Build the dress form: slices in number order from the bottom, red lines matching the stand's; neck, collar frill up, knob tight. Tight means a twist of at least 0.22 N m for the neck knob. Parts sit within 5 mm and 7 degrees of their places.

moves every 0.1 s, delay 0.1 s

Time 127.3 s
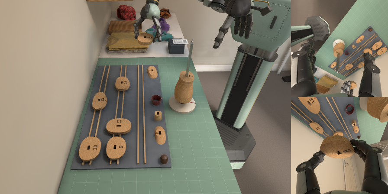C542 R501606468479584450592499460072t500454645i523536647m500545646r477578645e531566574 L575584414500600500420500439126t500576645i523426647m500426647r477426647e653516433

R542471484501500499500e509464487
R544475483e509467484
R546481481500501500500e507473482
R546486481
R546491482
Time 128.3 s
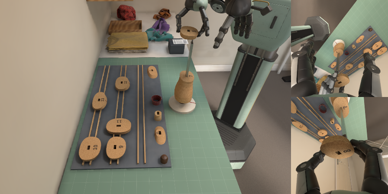C542 R547592448477584451591500458072t500455645i523535647m500544646r477578645e538538554 L575584414500600500420500439126t500576645i523426647m500426647r477426647e653516433

R510500497
hold
hold
hold
hold
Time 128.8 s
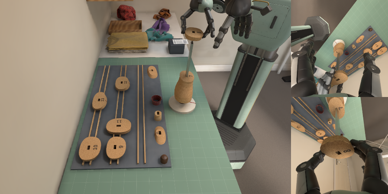C542 R550592447478584450591499458072t500455645i523535647m500544646r477578645e539536551 L575584414500600500420500439126t500576645i523426647m500426647r477426647e653516433

hold
R502500500
hold
hold
hold
R502501501501499498500
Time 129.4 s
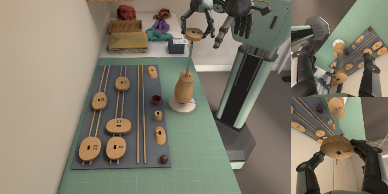C542 R550592447478584450591499458072t500455645i523535647m500544646r477578645e539536551 L575584414500600500420500439126t500576645i523426647m500426647r477426647e653516433

R503503501502498497500
R502507501502498497500
R502511501
R502514501501500499500
R502515500
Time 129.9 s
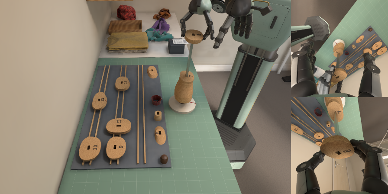C542 R551596447483586452592496460072t500455645i523535647m500544646r477578645e538538551 L575584414500600500420500439126t500576645i523426647m500426647r477426647e653516433

R502515500
R502517500
R501524500
R501534501e492513496
R501543501e491516494
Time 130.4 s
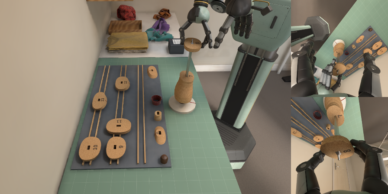C542 R551607447483586453592496460072t500455645i523535647m500544646r477578645e535542549 L575584414500600500420500439126t500576645i523426647m500426647r477426647e653516433

R502550501e489520490
R502553501e487523488
R502550500e487523488
R502542501e491520489
R502533501e493517491
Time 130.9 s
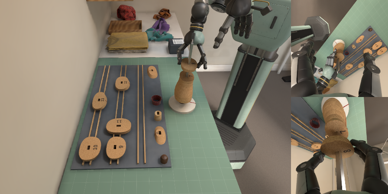C542 R550633447483586453592496460072t500455645i523535647m500544646r477578645e529553544 L575584414500600500420500439126t500576645i523426647m500426647r477426647e653516433

R502521501e495512495
R502512501
R502505501
hold
R501500501
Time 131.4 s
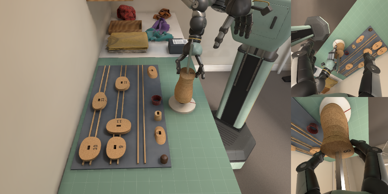C542 R551645447483586452592496460072t500455645i523535647m500544646r477578645e527558541 L575584414500600500420500439126t500576645i523426647m500426647r477426647e653517434

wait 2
Lr500495498
Lr500487494
Lr500477487
hold
Lr500485489
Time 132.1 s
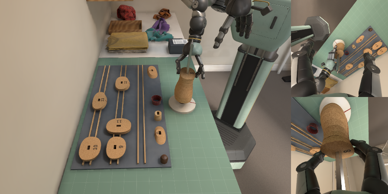C542 R551645447483586452592496460072t500455645i523535647m500544646r477578645e527558541 L575584414500600500420500439126t500576645i523426647m500426647r477409638e653517434

Lr500491493
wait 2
R501499500t500512500i500490498m500487499 Lt500498500i500502500m500502500
Rt500504500i500497500m500496500 Lt500495500i500505500m500505500
R501498500t500499500i500501500m500501500 Lt500492500i500508500m500508500
R501497501 Lt500490500i500510500m500510500
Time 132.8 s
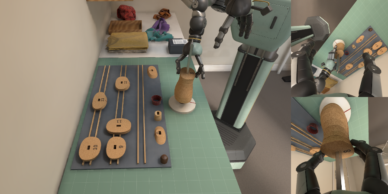C542 R550645447483586452592496460073t500454645i523536647m500545646r477578645e527558541 L575584414500600500420500439125t500572645i523430647m500430647r477397629e653517434

R503491506503500499500t500499500 Lt500490500i500510500m500510500
R506485513507500498500t500499500i500501500m500501500 Lt500491500i500511500m500511500
R508482519509500497500t500497500i500503500m500503500 Lt500493500i500504500m500504500
R510482522511500497500t500493500i500508500m500506500r500508496 Lt500494500i500504500m500504500
R510484524512500496500t500491500i500515500m500509500r500515491 Lt500503500
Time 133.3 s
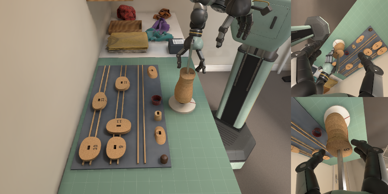C542 R553639454486591461591497460078t500452645i523539647m500548646r477578645e528554543 L575584414500600500420500439098t500559646i523443647m500443647r477397629e653517434

R509487524511499496500t500490500i500516500m500510500r500516490e507487504 Lt500498501i500507501m500507501r500503502
R504491517507498498500t500489500i500515500m500511500r500515490 Lt500502499i500501500m500501500r500500499
R498492510504496499500t500490500i500513500m500511500r500511492 Lt500496499r500499499
R494488509503492499500t500487500i500512500m500511500 Lt500495500i500502500m500502500r500499499
R491482511504488499500t500489501i500512500m500511500r500504496 L503500500t500488500i500508500m500508500r500503503
